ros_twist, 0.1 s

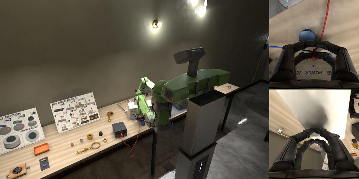R 668 34 175, 22 26 -94, -75 66 0, 0, tips 18 -6 147, 18 7 148, -18 8 147, -18 -6 147. L 506 84 41, 1 0 -100, 37 93 0, 0, tips 18 6 129, 18 -3 129, -18 -10 129, -18 10 129. Base. Camera -627 841 1085, 76 -46 -45, -52 -85 -1

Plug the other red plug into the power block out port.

right_twist: {linear: {x: -0.004, y: 0.006, z: -0.051}, angular: {x: 0.00, y: 0.00, z: 0.00}}
right_gripper: {position: 0.000}
right_thumb: {thumb_x: 0.000, thumb_y: 0.071, thumb_z: -0.040}
right_index: {index_x: 0.000, index_y: -0.094, index_z: -0.053}
right_middle: {middle_x: 0.000, middle_y: -0.078, middle_z: -0.046}
right_ring: {ring_x: 0.000, ring_y: 0.097, ring_z: -0.042}
left_twist: {linear: {x: 0.049, y: -0.022, z: -0.008}, angular: {x: -0.12, y: -0.23, z: 0.08}}
left_gripper: {position: 0.000}
left_thumb: {thumb_x: 0.000, thumb_y: 0.000, thumb_z: 0.000}
left_index: {index_x: 0.000, index_y: 0.000, index_z: 0.000}
left_middle: {middle_x: 0.000, middle_y: 0.000, middle_z: 0.000}
left_ring: {ring_x: 0.000, ring_y: 0.000, ring_z: 0.000}
cmd_vel: {linear: {x: 0.000, y: 0.000}, angular: {z: 0.00}}
